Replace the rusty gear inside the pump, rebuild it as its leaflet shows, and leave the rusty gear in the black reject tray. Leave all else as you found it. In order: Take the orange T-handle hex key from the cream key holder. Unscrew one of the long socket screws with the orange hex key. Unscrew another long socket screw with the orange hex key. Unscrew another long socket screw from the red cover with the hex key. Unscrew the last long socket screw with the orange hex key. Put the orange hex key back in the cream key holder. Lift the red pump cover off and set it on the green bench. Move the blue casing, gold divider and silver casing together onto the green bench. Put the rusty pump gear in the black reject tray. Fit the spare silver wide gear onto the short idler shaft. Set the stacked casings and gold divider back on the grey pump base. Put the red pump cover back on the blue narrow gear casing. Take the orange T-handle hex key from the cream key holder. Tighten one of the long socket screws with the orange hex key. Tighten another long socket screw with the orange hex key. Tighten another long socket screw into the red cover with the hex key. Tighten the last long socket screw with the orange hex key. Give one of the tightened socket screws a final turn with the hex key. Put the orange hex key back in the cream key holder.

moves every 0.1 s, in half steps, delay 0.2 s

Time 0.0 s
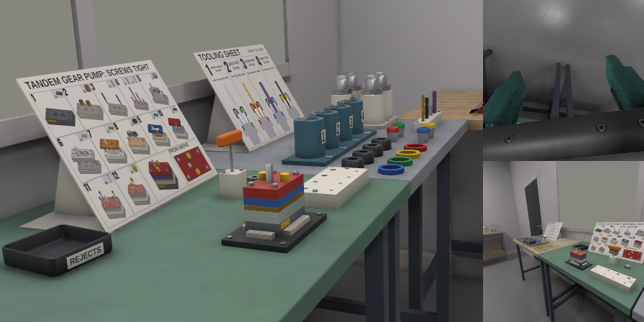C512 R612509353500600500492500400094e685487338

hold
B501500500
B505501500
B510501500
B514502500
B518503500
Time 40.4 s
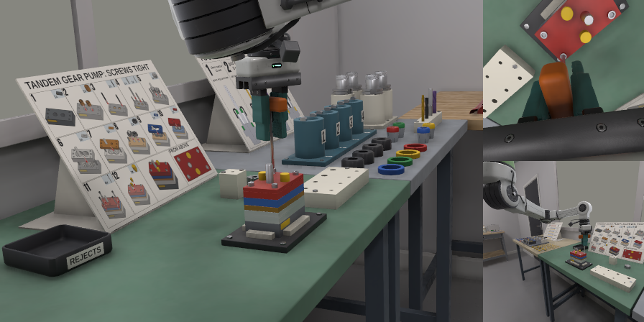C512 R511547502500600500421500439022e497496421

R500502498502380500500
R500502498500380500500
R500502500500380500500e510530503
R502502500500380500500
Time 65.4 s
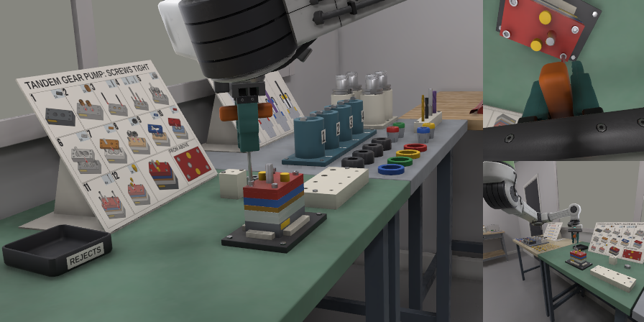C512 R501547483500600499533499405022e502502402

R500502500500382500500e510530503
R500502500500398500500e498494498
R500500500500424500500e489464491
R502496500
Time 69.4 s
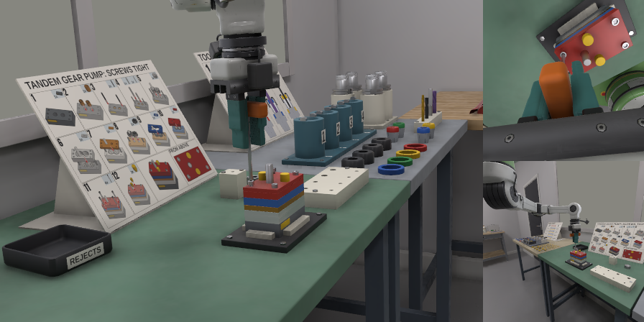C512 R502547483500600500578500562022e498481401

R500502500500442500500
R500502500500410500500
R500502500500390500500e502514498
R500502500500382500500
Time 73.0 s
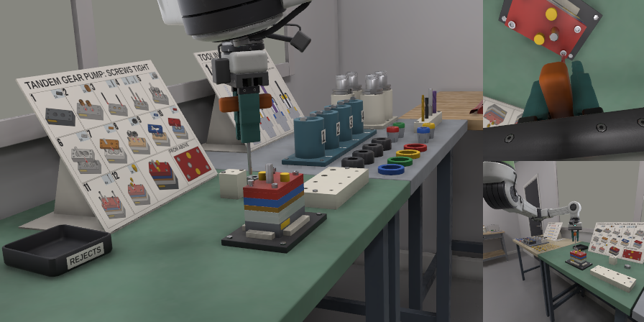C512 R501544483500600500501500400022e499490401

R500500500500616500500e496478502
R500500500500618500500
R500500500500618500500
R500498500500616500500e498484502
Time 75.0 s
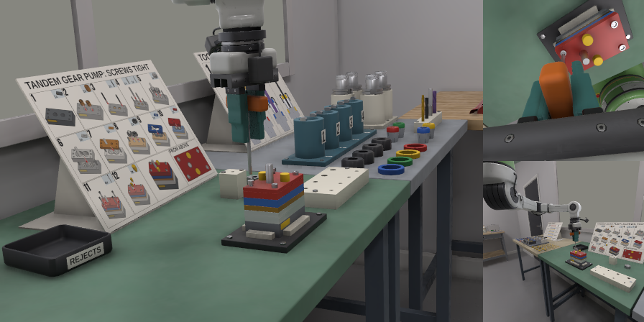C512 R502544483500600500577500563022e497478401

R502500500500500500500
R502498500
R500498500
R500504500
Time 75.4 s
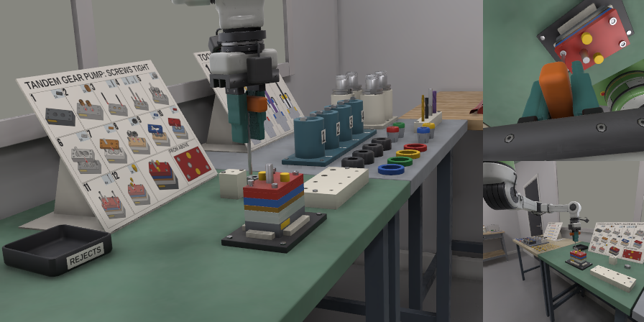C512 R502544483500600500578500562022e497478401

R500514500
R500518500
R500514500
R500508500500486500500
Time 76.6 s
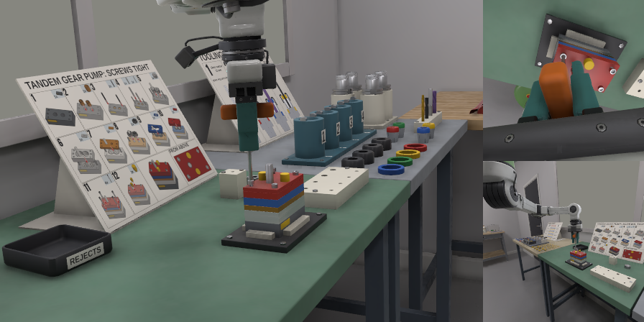C512 R502547483500600500477500597022e498484401

R500502500500386500500e502516500
R500502500500384500500
R500502500500384500500
R500502500500384500500e504520502
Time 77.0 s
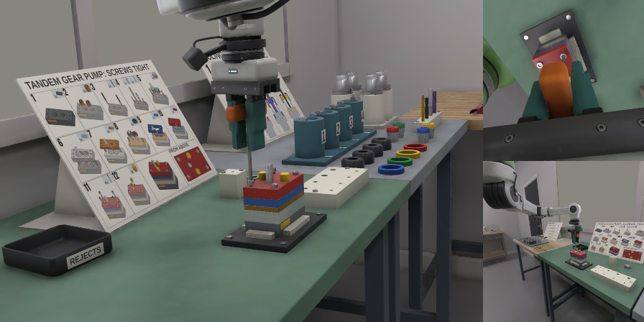C512 R502547483500600500417500556022e498487401

R500502500500384500500
R500502500500386500500e504520500
R500502500500386500500
R500502500500384500500e504522502
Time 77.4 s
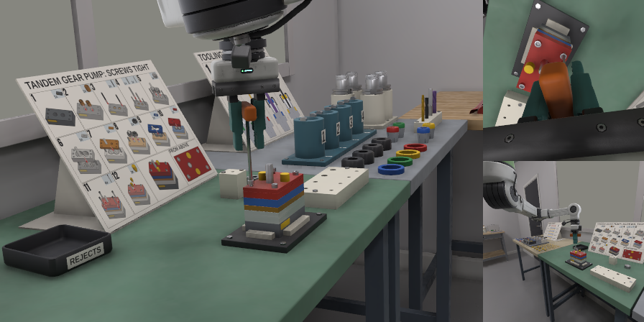C512 R502547483500600500406500465022e499492401

R500502500500384500500
R500502500500384500500
R500502500500384500500e506524501
R500502500500386500500
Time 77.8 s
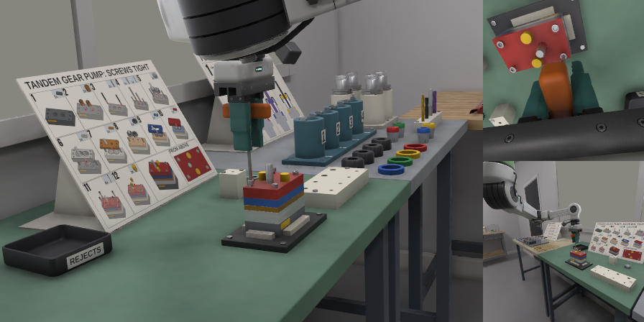C512 R501547483500600500465500406022e500497402

R500502500500386500500
R500502500500384500500e510534503
R502502500502384500500
R502502500500396502500e504512502
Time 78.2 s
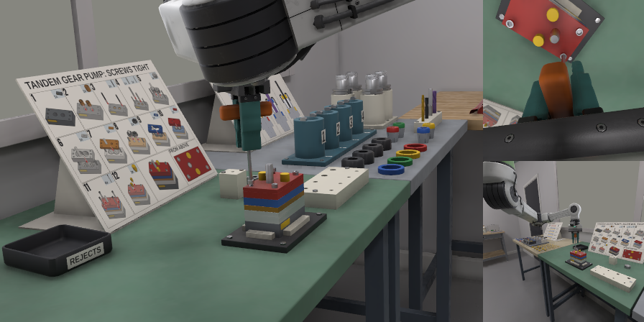C512 R501547483500600499548499412022e502503403

R500502500500414500500e491472495
R500502500500440500500e489462491
R500502498500472500500
hold
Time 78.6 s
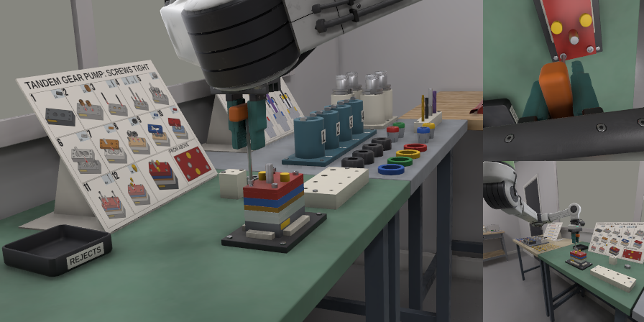C512 R502547483500600500589500454022e502502402

hold
R502496500500510500500
R500490500500522500500
R500488500500542500500e494480499
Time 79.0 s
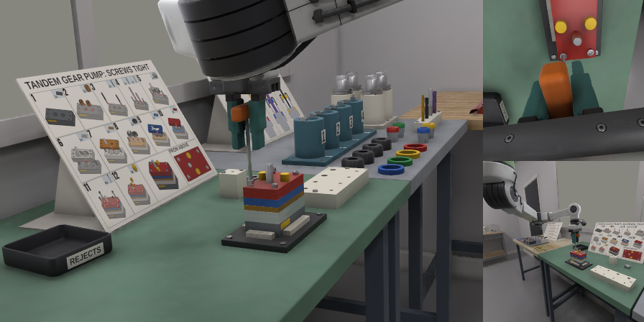C512 R502547483500600500592500460022e501500402

R500488500500562500500e493476495
R502488500500586500500e494474497
R502486500500604500500e494470497
R504486498500610500500e494468499
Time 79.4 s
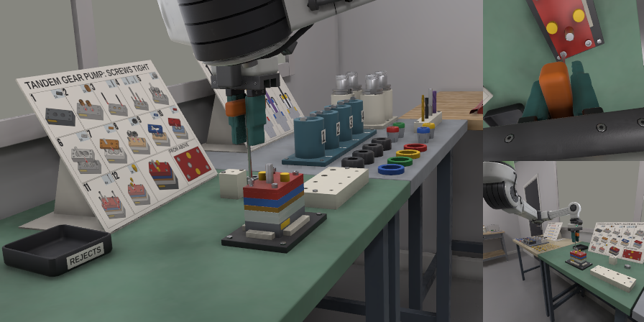C512 R502545483500600500571500429022e500497401

R506488497500612498500e496474496
R507492495500614500500e498480496
R507494495500614500500e498480496
R509498495500612500500e498480498
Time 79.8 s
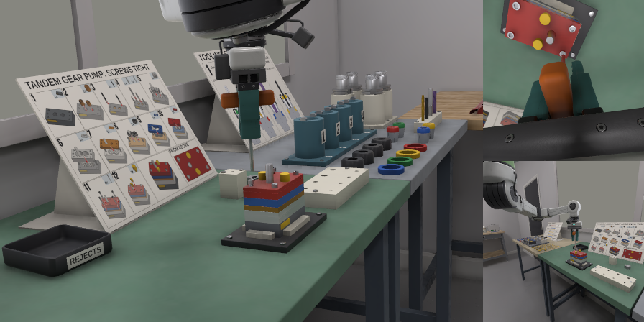C512 R502542483500600500497500400022e499491401

R509498495500612500500e500484496
R511500495500614500500e500486496
R511500495500614500500e499486494
R513500492500614500500e500484496
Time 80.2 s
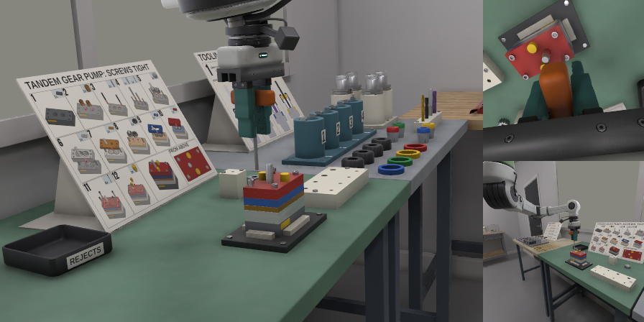C512 R505542482500600500417500444022e499486399

R511498493500614500500e500482498
R511498495500612500500
R511498495500612500500
R511500495500614500500e500484496
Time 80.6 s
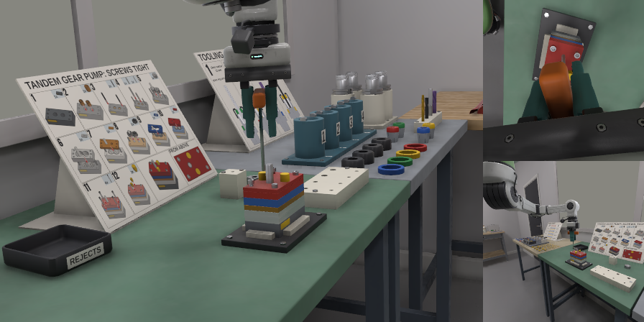C512 R507542480500600500403500525022e499483398

R509500495500614500500
R509498495500614500500
R507498495500614500500
R506498497500612500500e500488496
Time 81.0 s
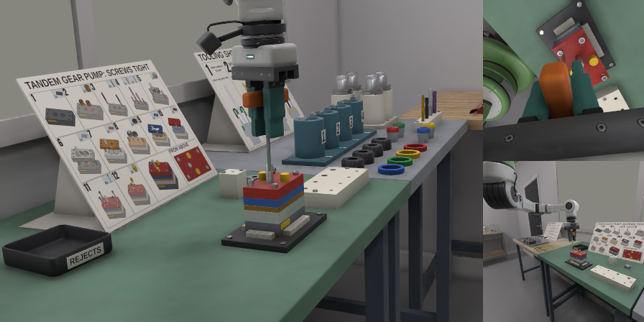C512 R509542479500600500445500584022e499481398

R504500498500610500500
R502500500500594500500
R500500500500572500500e500492498
R500498500500542500500
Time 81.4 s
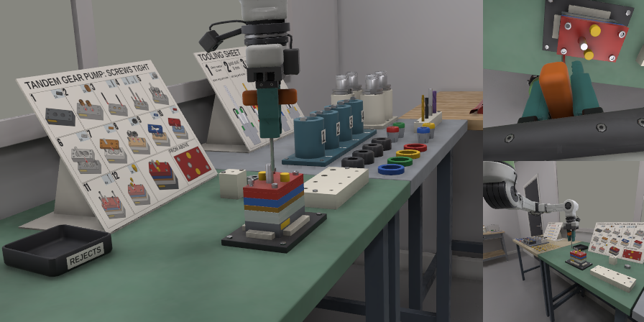C512 R510542479500600500524500597022e499479397

hold
hold
R500498500500500500500
hold
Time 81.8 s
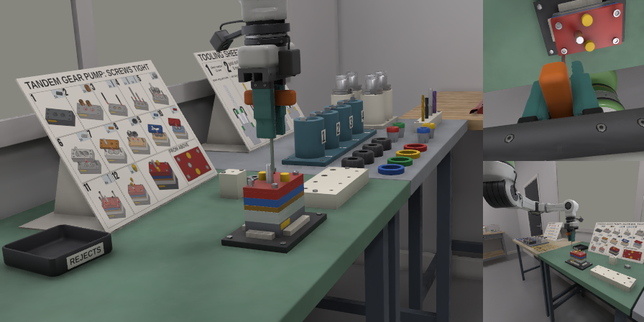C512 R510542479500600500548500588022e499478397

R500502500
R502512500500496500500
R504524500500492500500
R502524500
R502518500
R500514500
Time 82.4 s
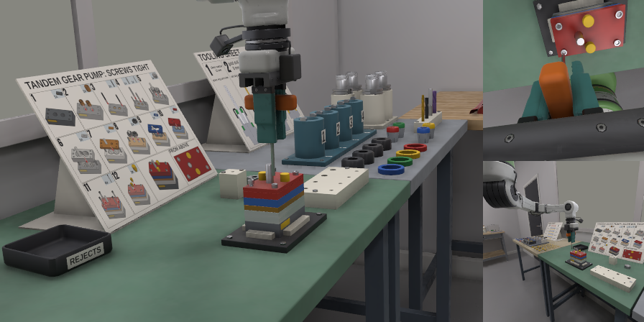C512 R511545479500600500545500589022e499480397

R500510500500496500500
R500504500500470500500
R500502500500442500500
R500502500500412500500e502512500
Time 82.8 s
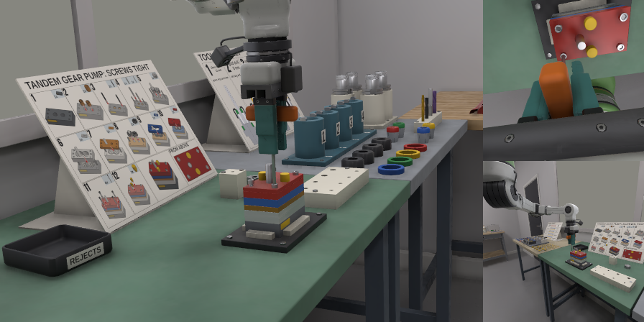C512 R510548479500600500544500590022e499482397

R500502500500392500500
R500502500500384500500
R500502500500382500500
R500502500500382500500e504520500
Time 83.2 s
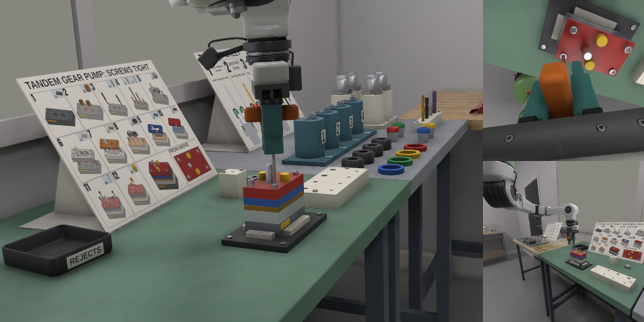C512 R511548479500600500486500599022e499484397

R500502500500382500500
R500502500500382500500
R500502500500380500500
R500502500500380500500e506526503
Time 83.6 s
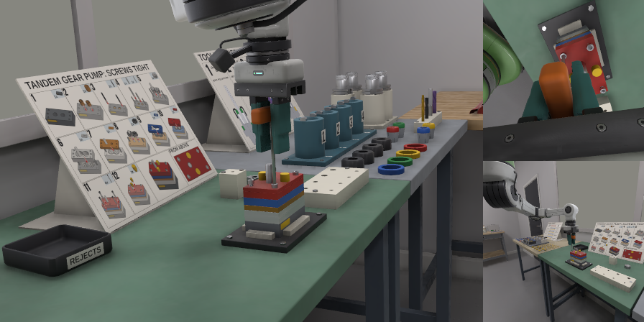C512 R510548479500600500410500544022e501491397

R500502500500382500500
R500502500500382500500
R500502500500382500500
R500502500500382500500e510532503
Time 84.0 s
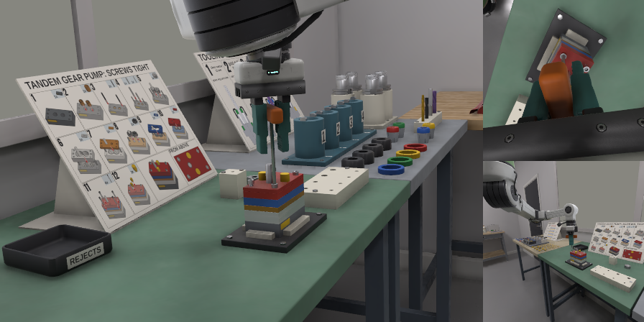C512 R510548479500600500405500469022e502496397

R500502500500382500500
R500502500500382500500
R500502500500382500500e513538505
R500502500500382500500
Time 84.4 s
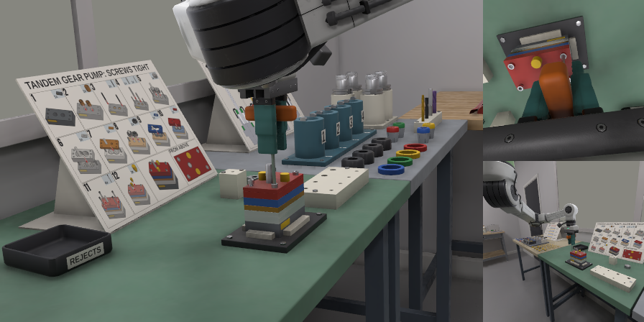C512 R510548479500600500462500408022e504503398

R502502500500382500500e513532505
R502502500500386500500e504510500
R502502500500390500500e504510500
R500502500500404500500e498494496
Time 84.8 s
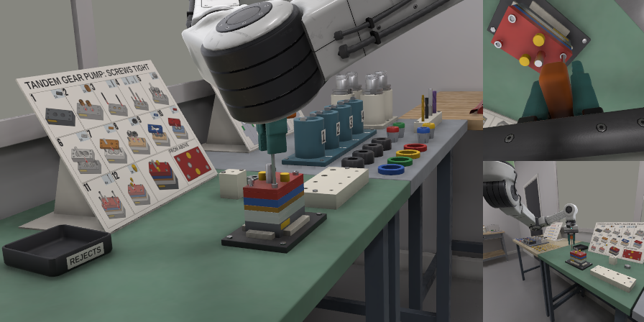C512 R510548479500600499546500411022e507510399

R500502500500422500500e489470491
R500496500500458500500e481448490
R500490500500498502500e481444492
R500486500500534502500e483452496
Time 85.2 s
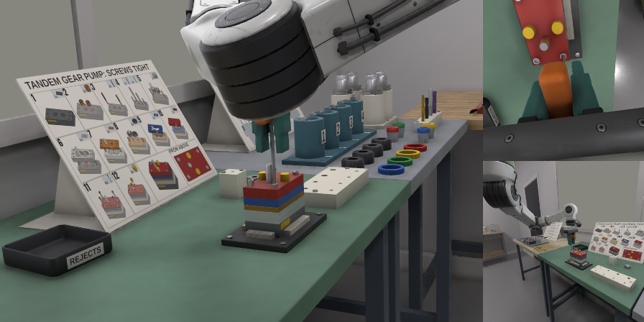C512 R510548479501600500594499466022e505505398

R500486500500558500500e488462499
R502490500500584500500
R500488500500604500500
R500492500500614500500e492468499
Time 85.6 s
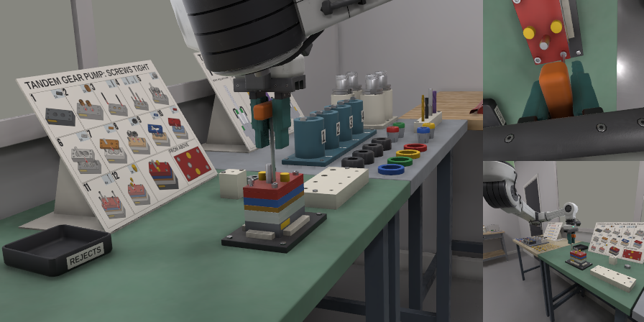C512 R510546479500600500584500446022e502498397

R500498500500616500500e494470499
R500500500500618500500
R500498500500618500500e494472503
R500500500498616500500
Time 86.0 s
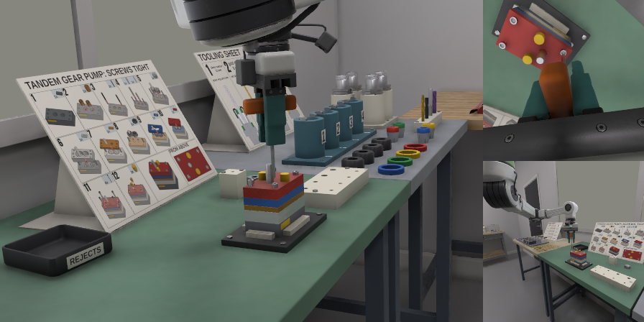C512 R510545479500600500519500402022e501492397

R500498500500616500500
R500498500500618500500e498480500
R502500500500618500500
R502500500500616500500e496476502
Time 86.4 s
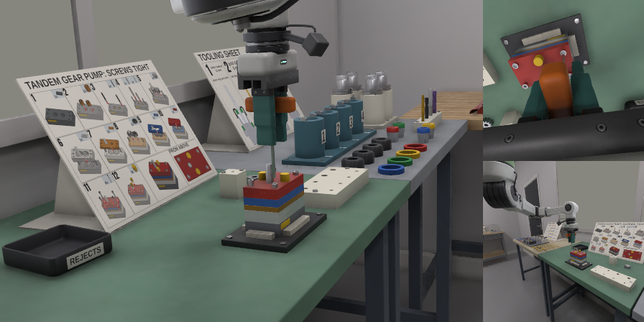C512 R510545479500600500437500422022e500487397

R500500500500616500500
R500498500500618500500e500498502
R500498500500618500500
R500498500500618500500
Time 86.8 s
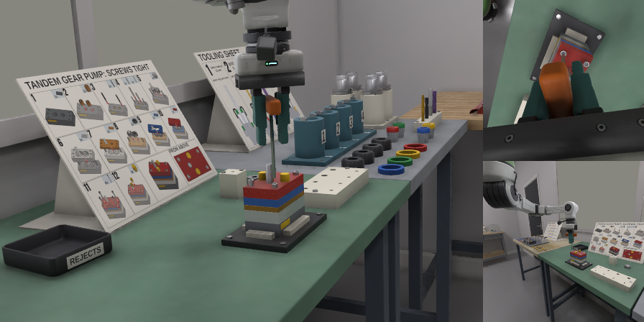C512 R511545479500600500400500509022e499483397

R500500500500618500500e496478504
R500498500500616500500
R502498500500616502500
R502498500500618500500
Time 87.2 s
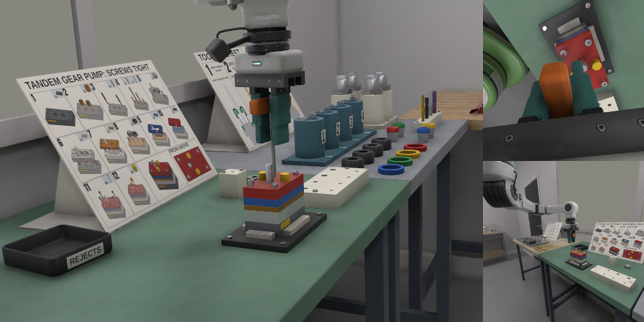C512 R510545479500600500434500575022e499481397

R500500500500618500500e498482502
R500500500500616500500
R500498500500616500500
R500498500500602500500e500490500
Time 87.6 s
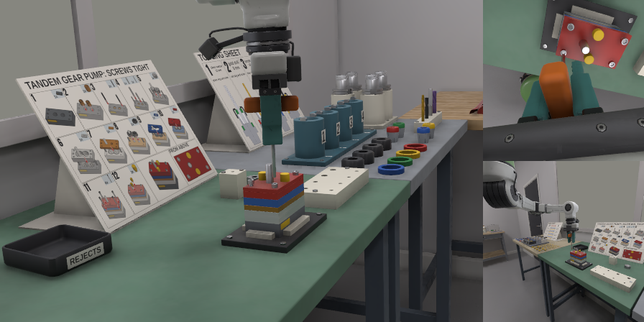C512 R510545479500600500515500599022e498478398

R500500500500582500500
R500500500500550500500
hold
hold
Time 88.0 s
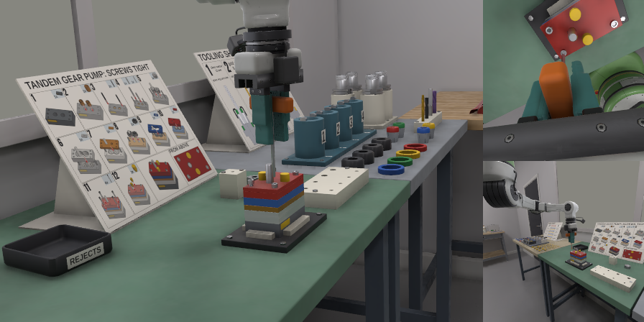C512 R510545479500600500581500559022e498475398

R502508500500500500500
R502518500
R500518500
R500510500500496500500
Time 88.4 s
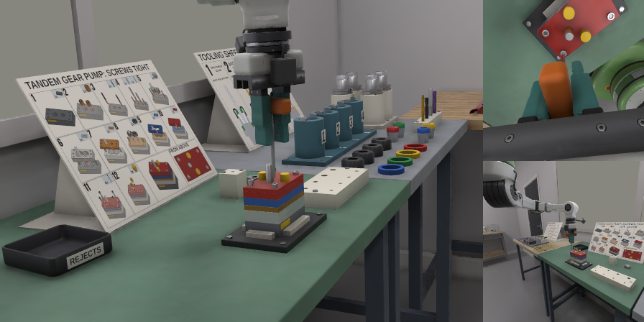C512 R511546479500600500583500555022e498477398

R500504500500472500500e500502498
R500502500500440500500
R500502500500410500500
R500502500500392500500e502516498
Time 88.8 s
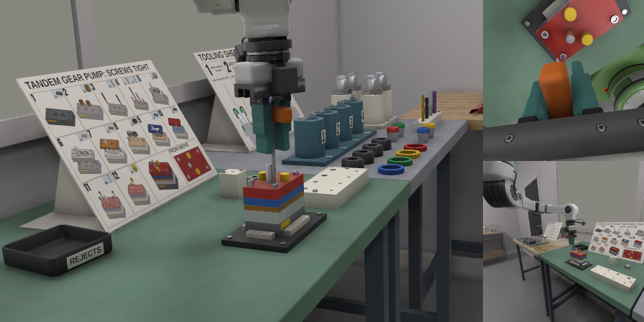C512 R511548479500600500578500562022e498477398

R500502500500382500500
R500502500500380500500e502514498
R500502500500380500500
R500502500500380500500
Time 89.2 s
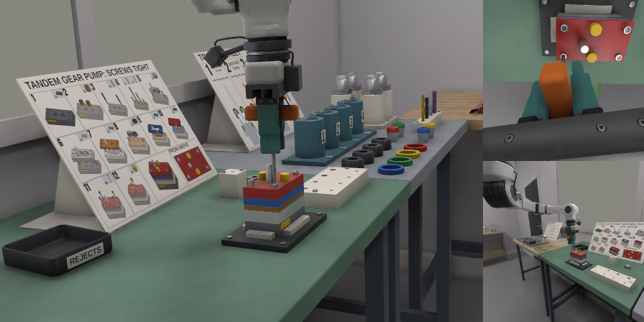C512 R511548479500600500515500599022e499481398

R500502500500380500500
R500502500500380500500e504522498
R500502500500380500500
R500502500500380500500
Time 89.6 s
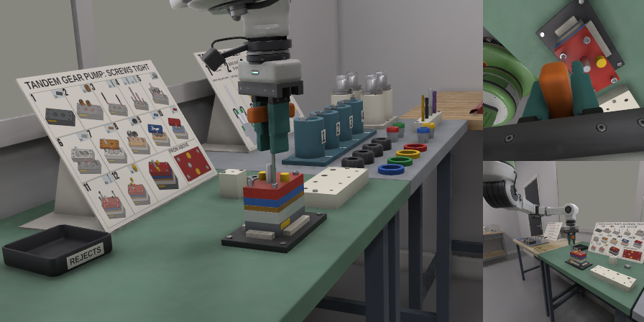C512 R510548479500600500434500575022e499485397

R500502500500378500500e506526497
R500502500500378500500
R500502500500380500500
R500502498502380500500e510532497
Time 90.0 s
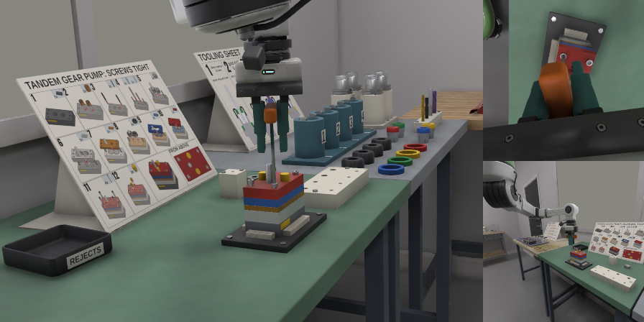C512 R510548479500600500400500496022e500490397

R500502498502380500500
R500502500500380500500e508530501
R500502500500380500500
R500502500500380500500
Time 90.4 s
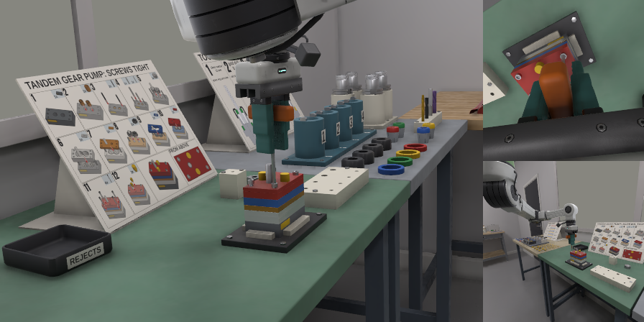C512 R510548479500600500440500420022e502496397

R500502500500380500500e511536505
R500502500500380500500
R502502500500378500500e515540504
R502502500502382500500e514534502
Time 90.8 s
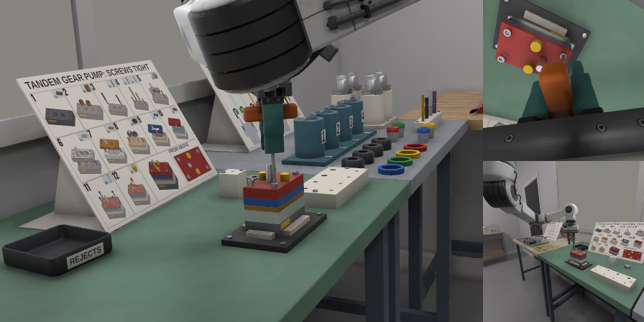C512 R510548479500600499523499403022e504503398

R502502500502400500500e502500496
R500500500500424500500e489468491
R500496500500464500500e487464495
R500490500500506500500
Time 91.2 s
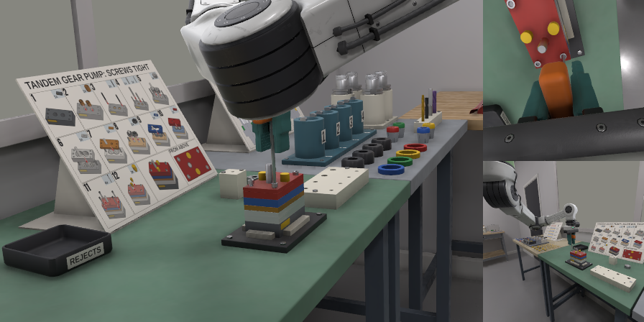C512 R510548479500600500587500451022e506508398

R500486500500540500500e490472499
R500484500500564500500e483444496
R500488500500588500500e483440496
R500490500500606500500e488454497
